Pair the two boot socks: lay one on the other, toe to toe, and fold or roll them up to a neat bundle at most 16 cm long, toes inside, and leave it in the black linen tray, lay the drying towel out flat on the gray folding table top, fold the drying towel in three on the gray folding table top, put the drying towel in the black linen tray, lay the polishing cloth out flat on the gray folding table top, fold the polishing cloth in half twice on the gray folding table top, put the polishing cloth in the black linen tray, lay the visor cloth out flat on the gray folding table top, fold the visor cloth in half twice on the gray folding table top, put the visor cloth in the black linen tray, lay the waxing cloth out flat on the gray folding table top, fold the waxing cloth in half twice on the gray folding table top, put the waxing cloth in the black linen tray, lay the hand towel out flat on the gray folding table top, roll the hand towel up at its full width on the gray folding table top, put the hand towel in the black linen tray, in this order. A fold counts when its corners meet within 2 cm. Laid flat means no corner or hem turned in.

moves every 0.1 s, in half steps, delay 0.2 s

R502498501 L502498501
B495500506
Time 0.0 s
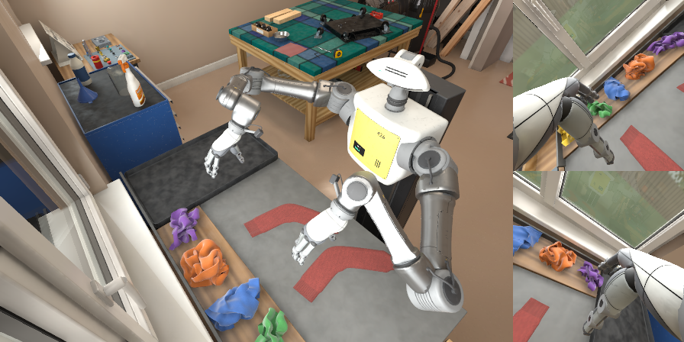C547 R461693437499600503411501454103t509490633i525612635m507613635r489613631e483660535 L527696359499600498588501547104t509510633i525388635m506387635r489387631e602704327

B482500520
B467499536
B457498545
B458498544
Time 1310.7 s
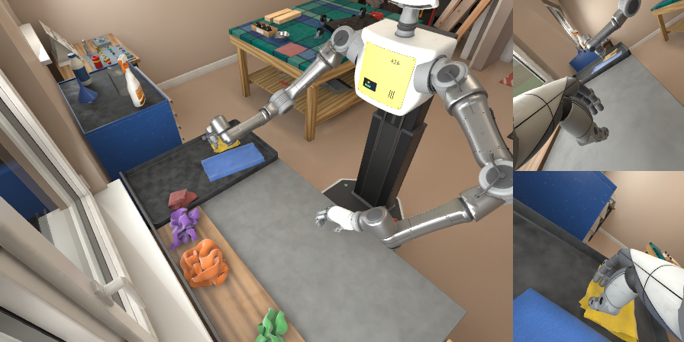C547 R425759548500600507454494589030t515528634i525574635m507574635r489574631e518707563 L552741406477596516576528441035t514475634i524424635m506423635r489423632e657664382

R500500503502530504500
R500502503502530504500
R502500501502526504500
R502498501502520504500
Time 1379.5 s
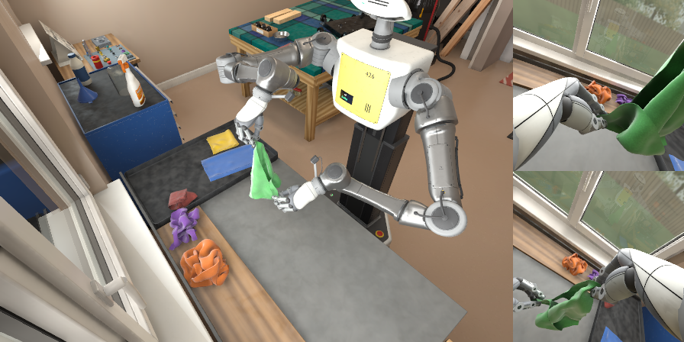C547 R486664437499600502419501441000t517544635i527555636m506552636r489551632e465641527 L505716419430558541551500586000t517459636i526443636m507445637r489447632e625691373

Rt503523491 Lt502484495i498509497m500507497
Rt503523491 Lt502484495
Rt503523491 Lt502483495i498509497
Rt503523491 Lt502484495
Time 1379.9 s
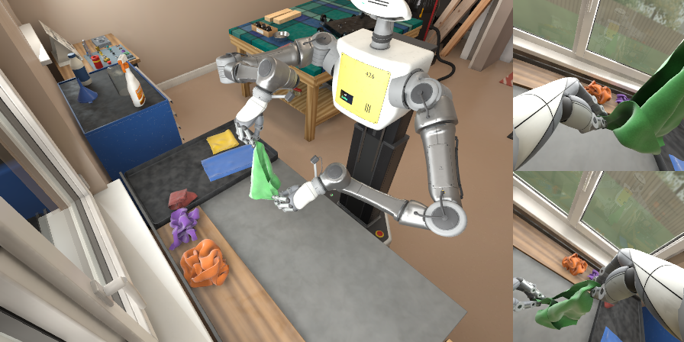C547 R486664437499600502419501441000t517544635i527555636m506552636r489551632e465641527 L505716419430558541551500586000t517459636i526444636m507445637r489448632e625691373

Rt503523491 Lt502484495
Rt503523491 Lt502483495m499507496
Rt503523491 Lt502483495
Rt503523491 Lt502483495
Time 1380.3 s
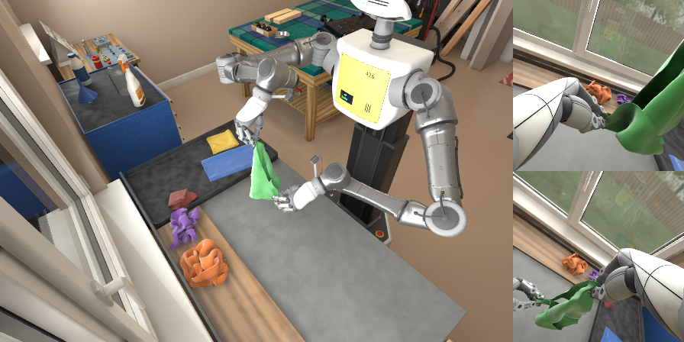C547 R486664437499600502419501441000t517544635i527555636m506552636r489551632e465641527 L505716419430558541551500586000t517459636i526444636m507445637r489448632e625691373

Rt503523491 Lt502483495
Rt503523491 Lt502481493i497510496m499508496
Rt503523491 Lt503474490i496514494m499510495
Rt503523491 Lt503474490
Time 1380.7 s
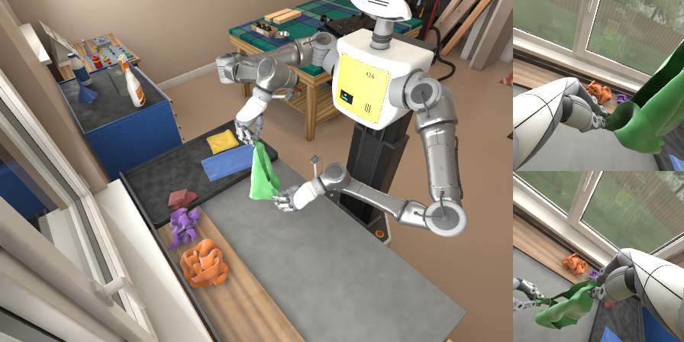C547 R486664437499600502419501441000t517544635i527555636m506552636r489551632e465641527 L505716419430558541551500586000t517459636i526444636m507445637r489448632e625691373

Rt503523491 Lt503474490
Rt503523491 Lt503474490
Rt503523491 Lt503474490i497515494
Rt503523491 Lt503474490
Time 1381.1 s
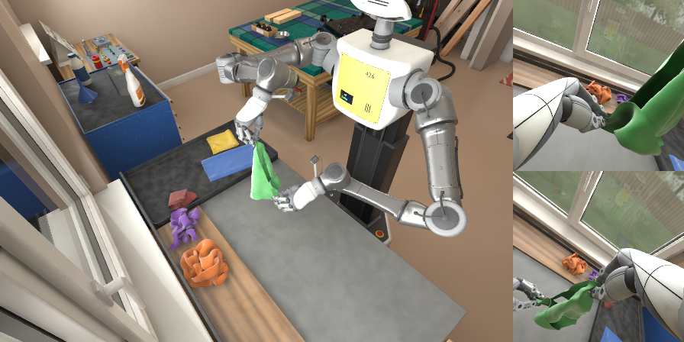C547 R486664437499600502419501441000t517544635i527555636m506552636r489551632e465641527 L505716419430558541551500586000t517458636i525443636m507445637r489448632e625691373

Rt503523491 Lt503474490
Rt503523491 L502500501t503474490
Rt503523491 L509504501498502499500t503475490
Rt503523491 L516508499498506499500t503475490
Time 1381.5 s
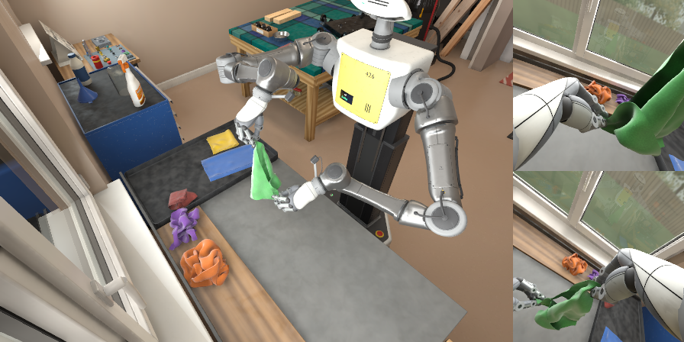C547 R486664437499600502419501441000t517544635i527555636m506552636r489551632e465641527 L505716419430558541551500586000t517458636i527445636m507445637r489448632e625691373

Rt503523491 L524514497498508499500t503475490
Rt503523491 L528520495498510496500t503475490
Rt503523491 L528522498498510496500t503475490
Rt503523491 L524524500498510496500t503475490
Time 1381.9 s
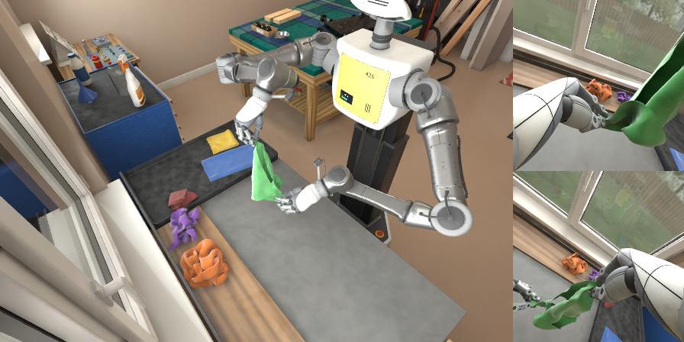C547 R486664437499600502419501441000t517544635i527555636m506552636r489551632e465641527 L508719419432560543554501584000t517457636i527445636m507445637r489448632e628690372

Rt503523491 L519528504497512498500t503475490
Rt503523491 L515530506497512498500t503475490e508494496
Rt503523491 L513530509498510496500t503475490
Rt503523491 L512530511498508496500t503475490
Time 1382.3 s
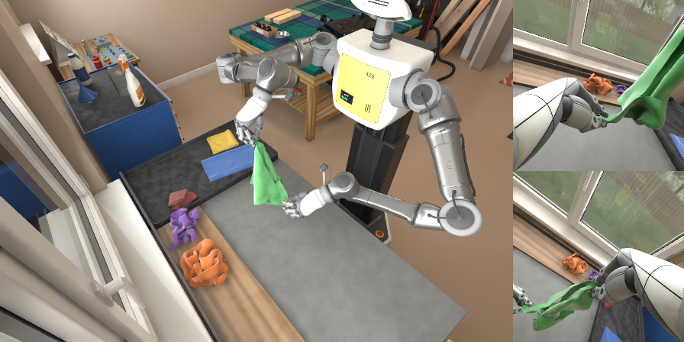C547 R486664437499600502419501441000t517544635i527555636m506552636r489551632e465641527 L513725419438562548561501579000t517457636i527445636m507445637r489448632e634689371

Rt503523491 L508532513497508498500t503475490
Rt503523491 L505532513497508498500t503475490
Rt503523491 L502528511498506499500t503475490
Rt503523491 L501520508498504499500t503475490
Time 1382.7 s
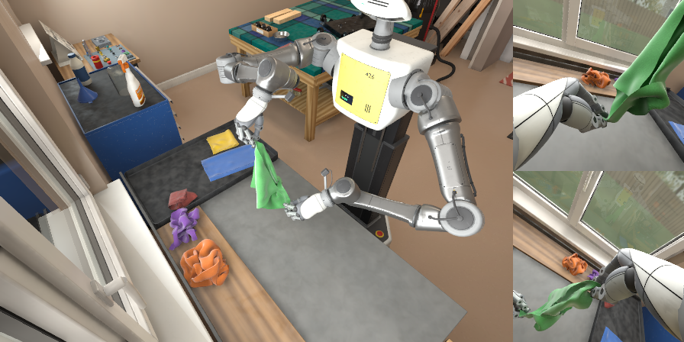C547 R486664437499600502419501441000t517544635i527555636m506552636r489551632e465641527 L515732421442564550566501575000t517457636i527445636m507445637r489448632e635689372

Rt503523491 L501510506t503475490
Rt503523491 Lt503475490
Rt503523491 Lt503475490
Rt503523491 Lt503475490
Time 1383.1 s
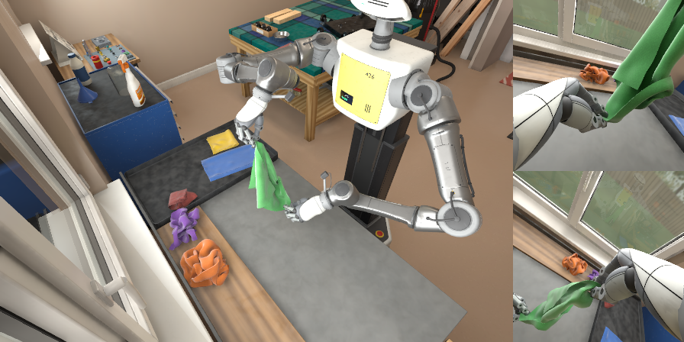C547 R486664437499600502419501441000t517544635i527555636m506552636r489551632e465641527 L515736422444565551568501574000t517457636i527445636m507445637r489448632e635692373

Rt503523491 Lt503475490
Rt503523491 Lt503475490
Rt503523491 Lt503475490
Rt503523491 Lt503475490
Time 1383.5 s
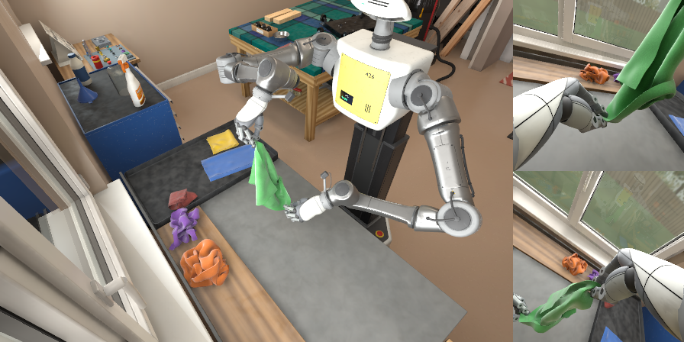C547 R486664437499600502419501441000t517544635i527555636m506552636r489551632e465641527 L515736422444565551568501574000t517457636i527445636m507445637r489448632e635692373

Rt503523491 Lt503475490
Rt503523491 Lt503475490
Rt503523491 Lt503475490
Rt503523491 Lt503475490
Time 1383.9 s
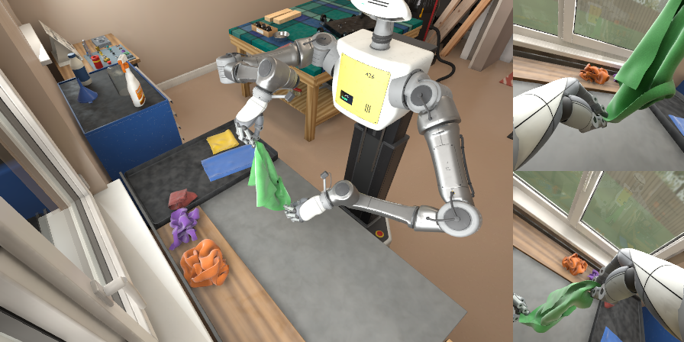C547 R486664437499600502419501441000t517544635i527555636m506552636r489551632e465641527 L515736422444565551568501574000t517457636i527445636m507445637r489448632e635692373

Rt503523491 Lt503475490
Rt503523491 Lt503475490
Rt503523491 Lt503475490
Rt503523491 Lt503475490
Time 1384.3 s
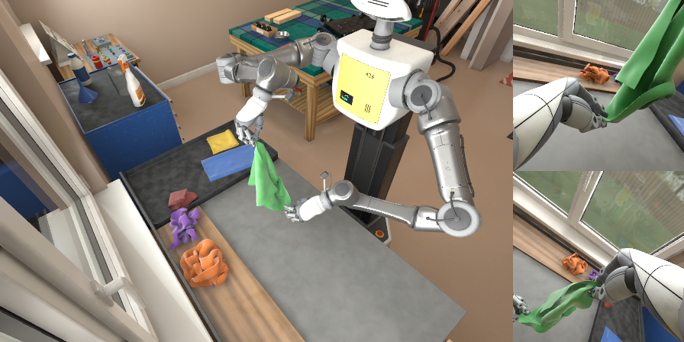C547 R486664437499600502419501441000t517544635i527555636m506552636r489551632e465641527 L515736422444565551568501574000t517457636i527445636m507445637r489448632e635692373

Rt503523491 Lt503475490
Rt503523491 Lt503475490
Rt503523491 Lt503475490
Rt503523491 Lt503475490
Rt503523491 Lt503475490
Rt503523491 Lt503475490
Rt503523491 Lt503475490
Rt503523491 Lt503475490
Rt503523491 Lt503475490
Rt503523491 Lt503475490
Rt503523491 Lt503475490
Rt503523491 Lt503475490
Rt503523491 Lt503475490
Rt503523491 Lt503475490
Rt503523491 Lt503475490
Rt503523491 Lt503475490
Rt503523491 Lt503475490
Rt503523491 Lt503475490
Rt503523491 Lt503475490
Rt503523491 Lt503475490
Rt503523491 Lt503475490
Rt503523491 Lt503475490
Rt503523491 Lt503475490
Rt503523491 Lt503475490
Rt503523491 Lt503475490
Rt503523491 Lt503475490
Rt503523491 Lt503475490
Rt503523491 Lt503475490
Rt503523491 Lt503475490
Rt503523491 Lt503475490
Rt503523491 Lt503475490
Rt503523491 Lt503475490
Rt503523491 Lt503475490
Rt503523491 Lt503475490
Rt503523491 Lt503475490
Rt503523491 Lt503475490
Rt503523491 Lt503475490
Rt503523491 Lt503475490
Rt503523491 Lt503475490
Rt503523491 Lt503475490
Rt503523491 Lt503475490
Rt503523491 Lt503475490
Rt503523491 Lt503475490
Rt503523491 Lt503475490
Rt503523491 Lt503475490
Rt503523491 Lt503475490
Rt503523491 Lt503475490
Rt503523491 Lt503475490
Rt503523491 Lt503475490
Rt503523491 Lt503475490
Rt503523491 Lt503475490
Rt503523491 Lt503475490
Rt503523491 Lt503475490
Rt503523491 Lt503475490
Rt503523491 L502500501t503475490
R501498506t503523491e498490506 L503500500t503475490
R500498507498500499500t503523491e495484514 L507500497t503475490
R498496506497500498500t503523491 L508498496t503475490
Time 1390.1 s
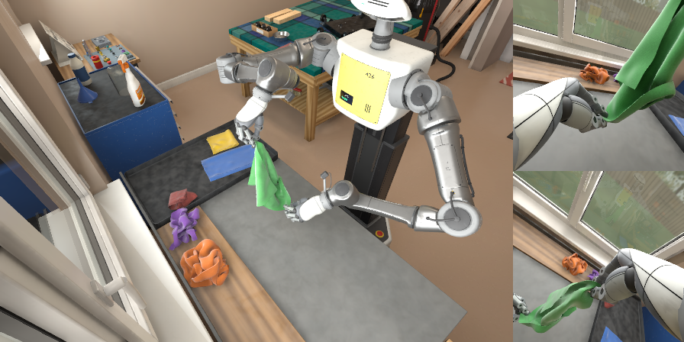C547 R486664437499600502419501441000t517544635i527555636m506552636r489551632e465641527 L515736422444565551568501574000t517457636i527445636m507445637r489448632e635692373

R498494506497500498500t503523491e495490514 L509498494t503475490
R498494506497500498500t503523491 L509500494t503475490
R498496506495500497500t503523491e496494517 L509500494t503475490
R497496505t503523491 L509500494t503475490
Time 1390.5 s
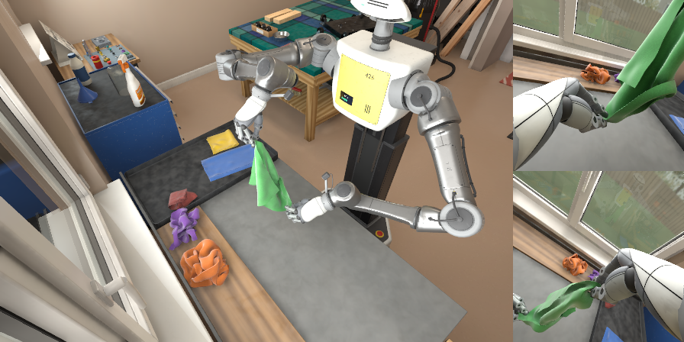C547 R485664438500600501419501441000t517544635i527555636m506552636r489551632e464638530 L516736421444565551568501574000t517457636i527445636m507445637r489448632e637691373

R497494505497500498500t503523491 L509498494t503475490
R497496505497500498500t503523491 L512500494t503475490
R498498506497500498500t503523491 L512500494t503475490
R497496508496500499500t503523491 L509500494t503475490e503492495
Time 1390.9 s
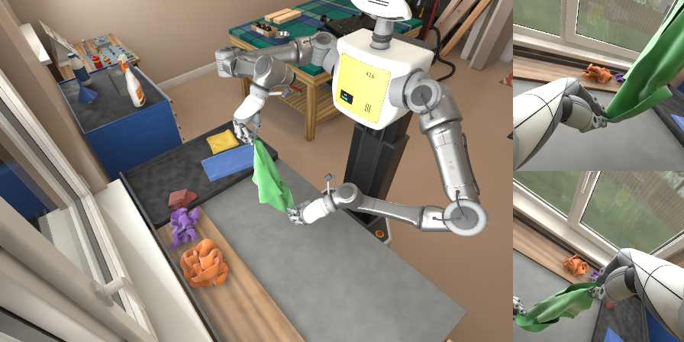C547 R484663438502600498419501441000t517544635i527555636m506552636r489551632e464637532 L518736419444565551568501574000t517457636i527445636m507445637r489448632e639690373

R497496508496500499500t503523491 L508500496t503475490
R497496505495500497500t503523491 L509500494t503475490
R497496505t503523491 L511500495t503475490
R498494506497500498500t503523491 L511500495t503475490
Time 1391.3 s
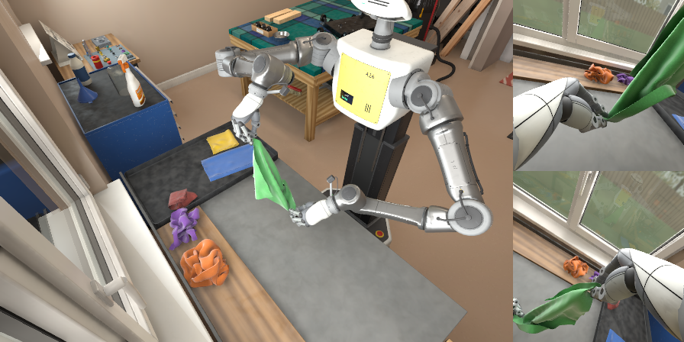C547 R484663439503600496419500441000t517544635i527555636m506552636r489551632e463638535 L520736417444565551568501574000t517457636i527445636m507445637r489448632e641689372

R498494506497500498500t503523491 L509498494t503475490
R498496506497500498500t503523491 L509500494t503475490
R498496506497500498500t503523491 L508500496t503475490
R498496506497500498500t503523491 L508500496t503475490
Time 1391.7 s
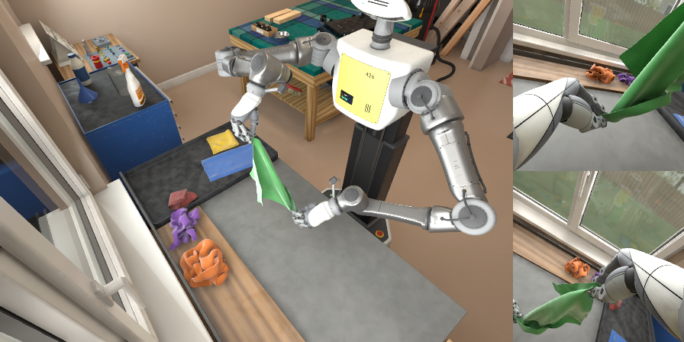C547 R483662439506600493419501441000t517544635i527555636m506552636r489551632e463639537 L522737416444565551568501574000t517457636i527445636m507445637r489448632e644688372

R498496506t503523491 L507498497t503475490
Rt503523491 Lt503475490
Rt503523491 Lt503475490
Rt503523491 Lt503475490
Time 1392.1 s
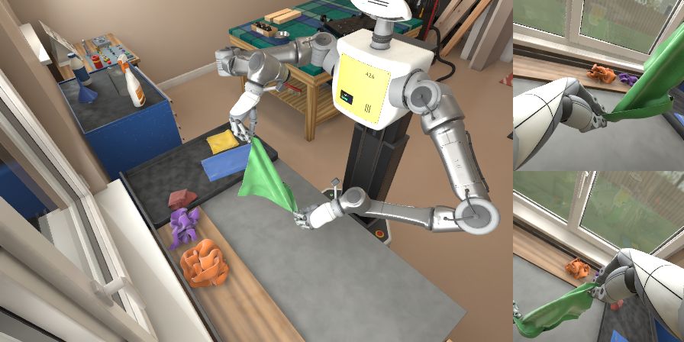C547 R482662440507599492419501441000t517544635i527555636m506552636r489551632e463640538 L523737414444565551568501574000t517457635i527445636m507445637r489448632e646688372

Rt503523491 Lt503475490
Rt503523491 Lt503475490
Rt503523491 Lt503475490
Rt503523491 Lt503475490
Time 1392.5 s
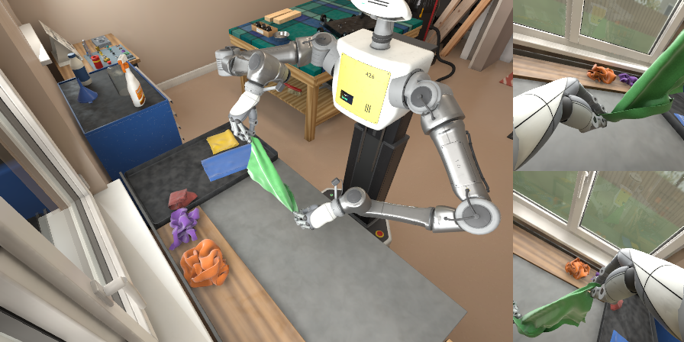C547 R482662440507599492419501441000t517544635i527555636m506552636r489551632e463640538 L523737414444565551568501574000t517457635i527445636m507445637r489448632e646688372

Rt503523491 Lt503475490
Rt503523491 Lt503475490
Rt503523491 Lt503475490
Rt503523491 Lt503475490
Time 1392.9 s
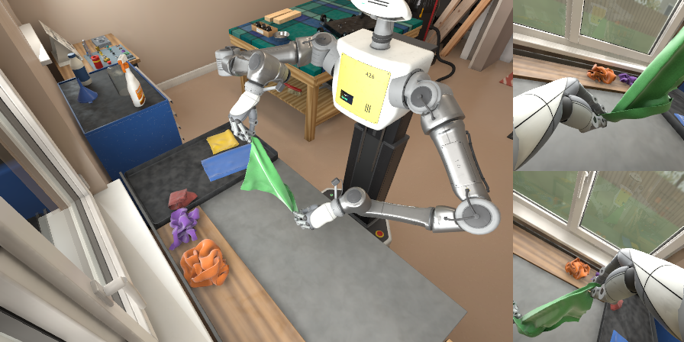C547 R482662440507599492419501441000t517544635i527555636m506552636r489551632e463640538 L523737414444565551568501574000t517457635i527445636m507445637r489448632e646688372

Rt503523491 Lt503475490
Rt503523491 Lt503475490
Rt503523491 Lt503475490
Rt503523491 Lt503475490
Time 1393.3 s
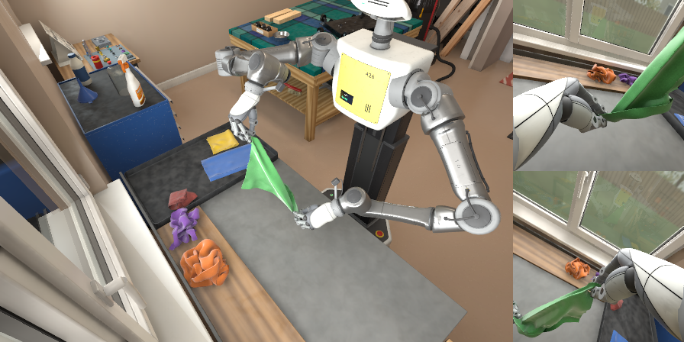C547 R482662440507599492419501441000t517544635i527555636m506552636r489551632e463640538 L523737414444565551568501574000t517457635i527445636m507445637r489448632e646688372

Rt503523491 Lt503475490
Rt503523491 Lt503475490
Rt503523491 Lt503475490
Rt503523491 Lt503475490
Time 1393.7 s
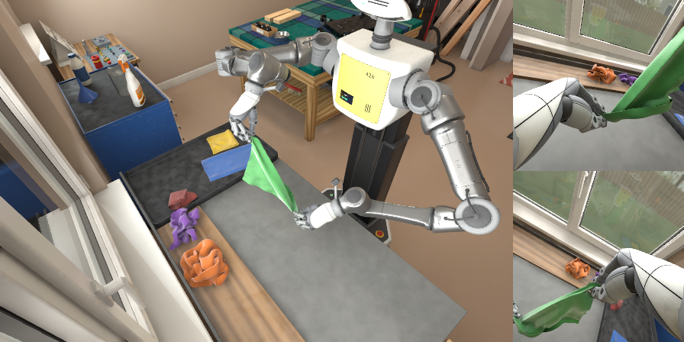C547 R482662440507599492419501441000t517544635i527555636m506552636r489551632e463640538 L523737414444565551568501574000t517457635i527445636m507445637r489448632e646688372

Rt503523491 Lt503475490
Rt503523491 Lt503475490
Rt503523491 Lt503475490
Rt503523491 Lt503475490
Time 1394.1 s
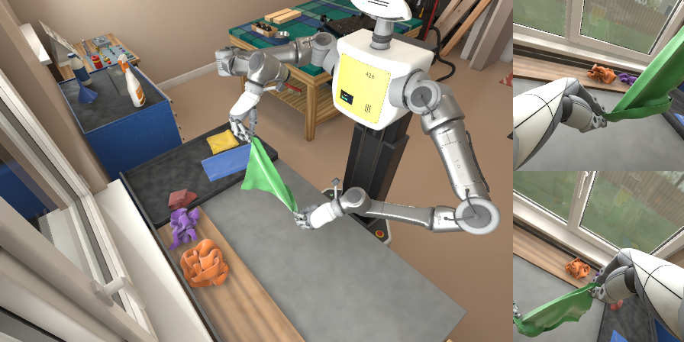C547 R482662440507599492419501441000t517544635i527555636m506552636r489551632e463640538 L523737414444565551568501574000t517457635i527445636m507445637r489448632e646688372

Rt503523491 Lt503475490
Rt503523491 Lt503475490
Rt503523491 Lt503475490
Rt503523491 Lt503475490
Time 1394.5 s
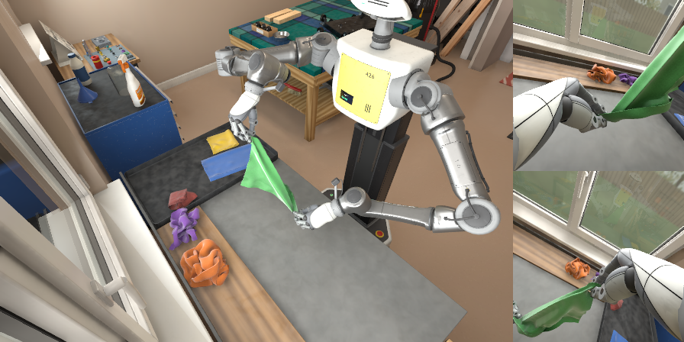C547 R482662440507599492419501441000t517544635i527555636m506552636r489551632e463640538 L523737414444565551568501574000t517457635i527445636m507445637r489448632e646688372

Rt503523491 Lt503475490
Rt503523491 Lt503475490
Rt503523491 Lt503475490
Rt503523491 Lt503475490
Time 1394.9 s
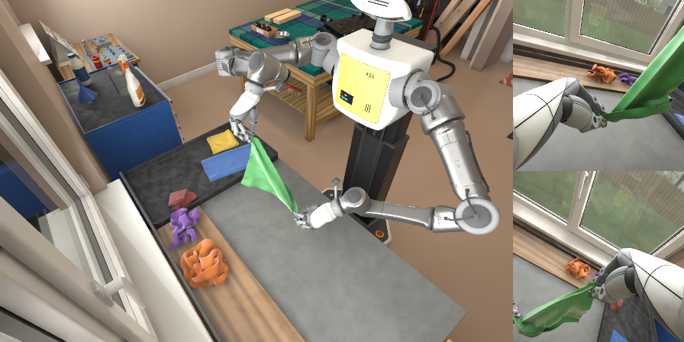C547 R482662440507599492419501441000t517544635i527555636m506552636r489551632e463640538 L523737414444565551568501574000t517457635i527445636m507445637r489448632e646688372

Rt503523491 Lt503475490
Rt503523491 Lt503475490
Rt503523491 Lt503475490
Rt503523491 Lt503475490
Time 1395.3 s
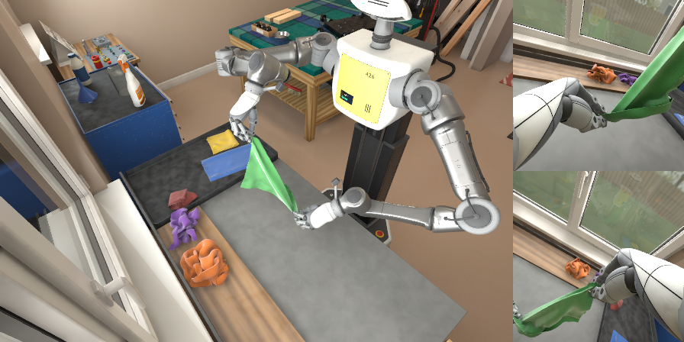C547 R482662440507599492419501441000t517544635i527555636m506552636r489551632e463640538 L523737414444565551568501574000t517457635i527445636m507445637r489448632e646688372

Rt503523491 Lt503475490
Rt503523491 Lt503475490
Rt503523491 Lt503475490
Rt503523491 Lt503475490
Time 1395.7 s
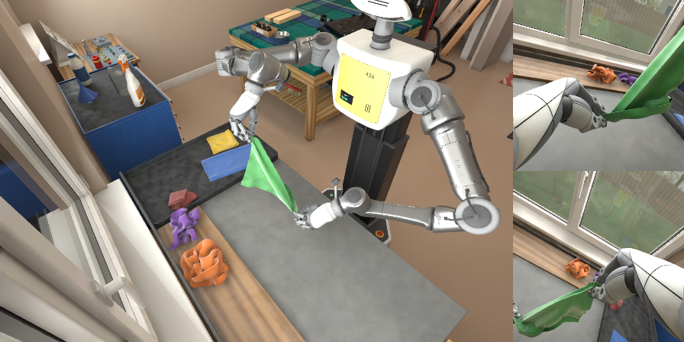C547 R482662440507599492419501441000t517544635i527555636m506552636r489551632e463640538 L523737414444565551568501574000t517457635i527445636m507445637r489448632e646688372

Rt503523491 Lt503475490
Rt503523491 Lt503475490
Rt503523491 Lt503475490
Rt503523491 Lt503475490
Rt503523491 Lt503475490
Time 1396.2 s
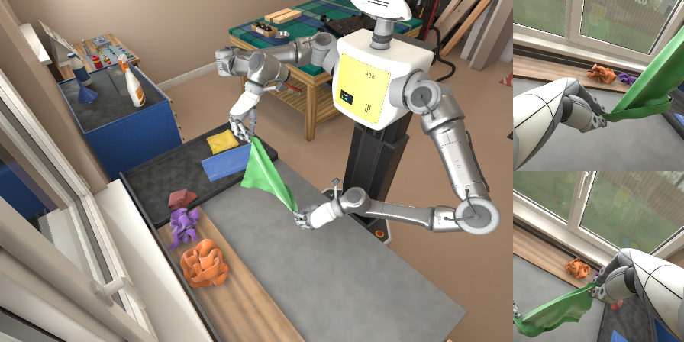C547 R482662440507599492419501441000t517544635i527555636m506552636r489551632e463640538 L523737414444565551568501574000t517457635i527445636m507445637r489448632e646688372

Rt503523491 Lt503475490
Rt503523491 Lt503475490
Rt503523491 Lt503475490
Rt503523491 Lt503475490
Rt503523491 Lt503475490
Rt503523491 Lt503475490
Rt503523491 Lt503475490
Rt503523491 Lt503475490
Rt503523491 Lt503475490
Rt503523491 Lt503475490
R502498501t503523491 L498500503t503475490
R504498501502500501500t503523491 L493502507t503475490
R507498500503500502500t503523491 L485504514t503475490
R510498497505500503500t503523491 L479504519t503475490
R511498495507500505500t503523491 L475506522t503475490
R510498497508500506500t503523491 L475506522500500500500t503475490e463512504
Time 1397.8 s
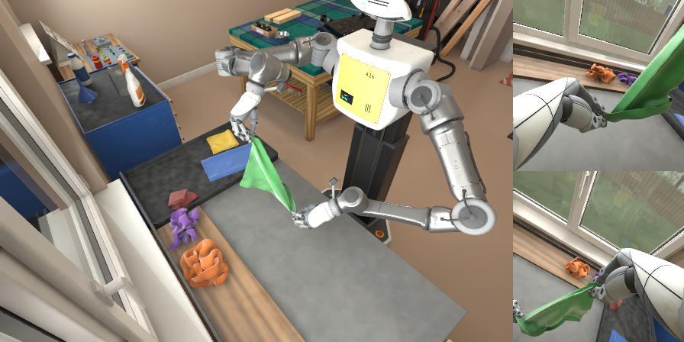C547 R483662440506600493419501441000t517544635i527555636m506552636r489551632e463639537 L521738416444565551568501574000t517457635i527445636m507445637r489448632e644689373

R510498497507498507500t503523491 L474504523t503475490
R510498497507498507500t503523491e503480482 L474502523t503475490
R510498497507500505500t503523491e503470485 L475502522t503475490e467512506
R508498499505500503500t503523491e504468491 L481502516500500500500t503475490
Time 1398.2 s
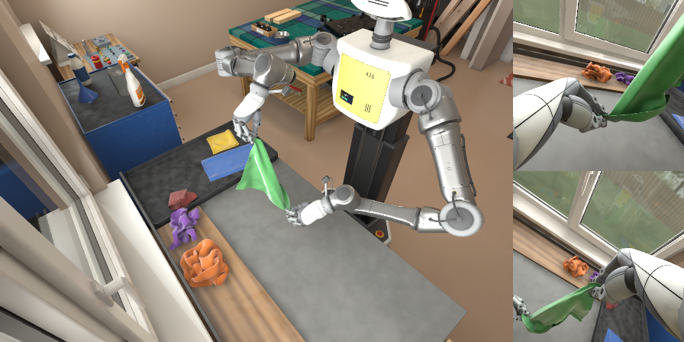C547 R485662439501600499420500440000t517544635i527555636m506552636r489551632e463637533 L515739420444565551568501574000t517457635i527445636m507445637r489448632e637692374

R506500499503500502500t503523491 L489502512t503475490
Rt503523491 Lt503475490
Rt503523491 Lt503475490
Rt503523491 Lt503475490
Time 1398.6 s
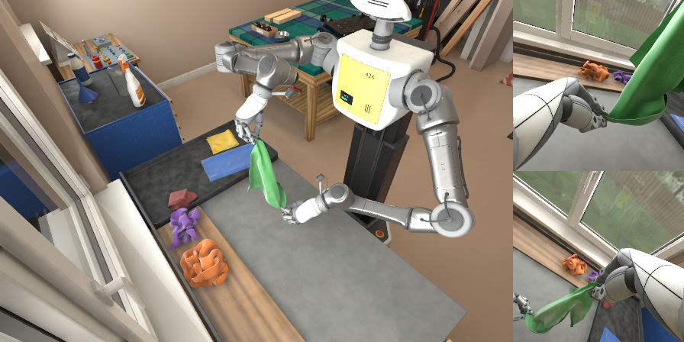C547 R486662438499600502420500440000t517544635i527555636m506552636r489551632e464631530 L512740423444565551568500574000t517457635i527445636m507445637r489448632e632695375

Rt503523491 Lt503475490
Rt503523491 Lt503475490
Rt503523491 Lt502481492i496509496m499506496r500497500
Rt503523491 Lt500497497i498497500m499493499r500492500
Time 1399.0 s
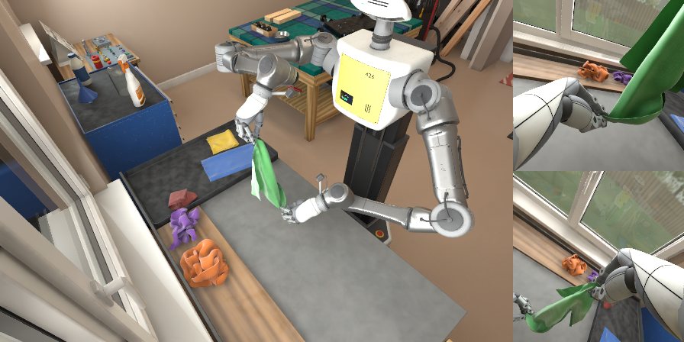C547 R486662438499600502420500440000t517544635i527555636m506552636r489551632e464631530 L512740423444565551568500574000t517457635i527445636m507445637r489448632e632695375

Rt503523491 Lt498512499i499485500m499486500r500481500
Rt503523491 Lt497517499i499483500m499482499r500485500
Rt503523491 Lt497518500i499482500m500486499r500491499
Rt503523491 Lt499508500i499492499r500492500
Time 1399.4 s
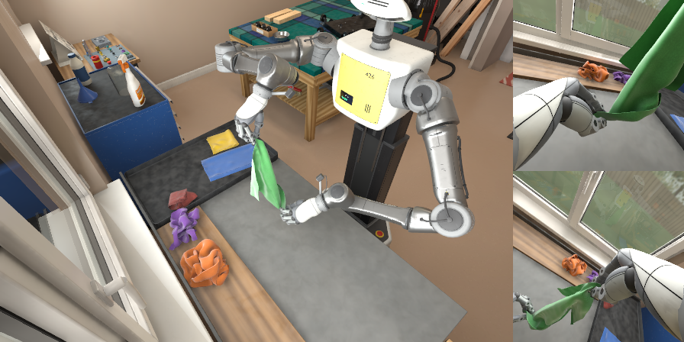C547 R486662438499600502420500440000t517544635i527555636m506552636r489551632e464631530 L512740423444565551568500574008t517461634i526437636m507436636r489436631e632695375

Rt503523491
Rt503523491
Rt503523491
Rt503523491
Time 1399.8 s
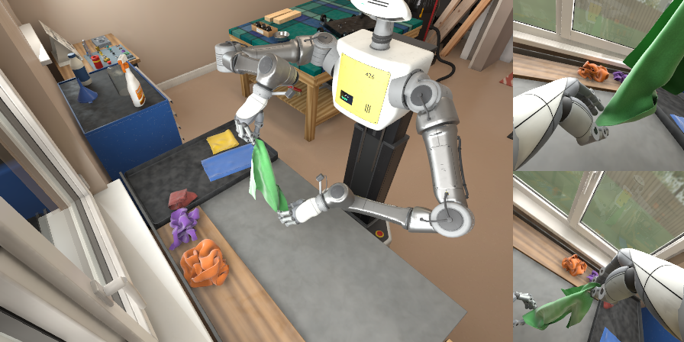C547 R486662438499600502420500440000t517544635i527555636m506552636r489551632e464631530 L512740423444565551568500574032t515473634i525425635m507425635r489425631e632695375

Rt503523491
Rt503523491
Rt503523491
Rt503523491
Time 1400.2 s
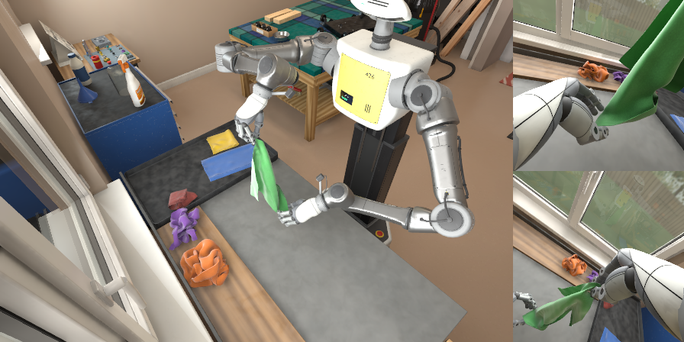C547 R486662438499600502420500440000t517544635i527555636m506552636r489551632e464631530 L512740423444565551568500574032t515473634i525425635m507425635r489425631e632695375

Rt503523491
Rt503523491
Rt503523491
Rt503523491
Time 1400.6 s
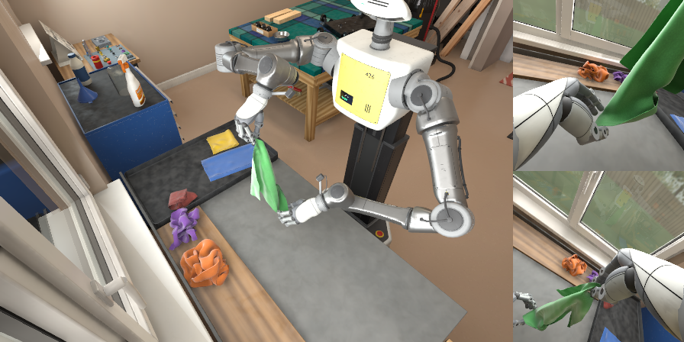C547 R486662438499600502420500440000t517544635i527555636m506552636r489551632e464631530 L512740423444565551568500574032t515473634i525425635m507425635r489425631e632695375

Rt503523491 L507496493500502500500
Rt503523491 L517490480
Rt503523491 L527482465500504500500
Rt503523491 L536476452500504500500
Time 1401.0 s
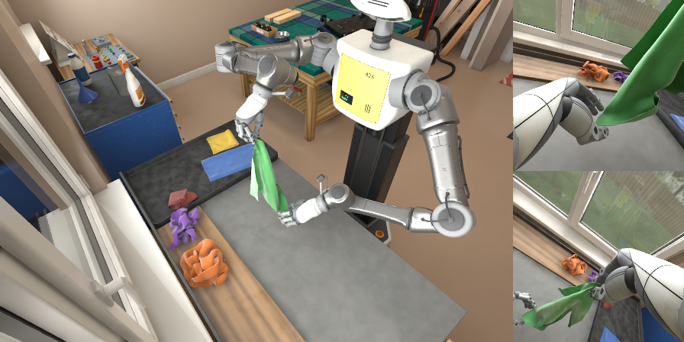C547 R486662438499600502420500440000t517544635i527555636m506552636r489551632e464631530 L512739422444565552568500573032t515473634i525425635m507425635r489425631e632694374

Rt503523491 L540470447500506500500e544444475
Rt503523491 L537464448500506500500
Rt503523491 L530458447500508500500
Rt503523491 L527456448500508500500
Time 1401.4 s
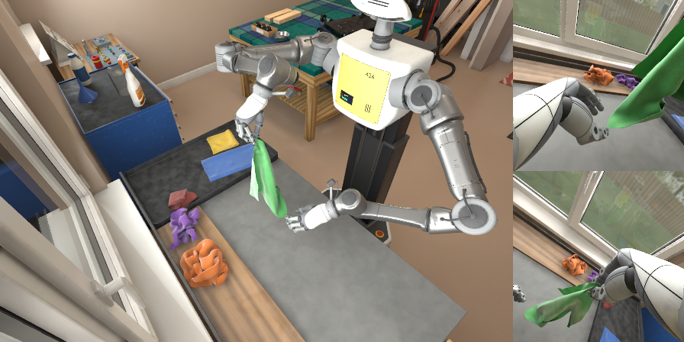C547 R486662438499600502420500440000t517544635i527555636m506552636r489551632e464631530 L520734412446565553571500571032t515473634i525425635m507425635r489425631e641686370

Rt503523491 L522452447500508500500
Rt503523491 L520448448500508500500
Rt503523491 L515452454500506500500
Rt503523491 L510462465500504500500
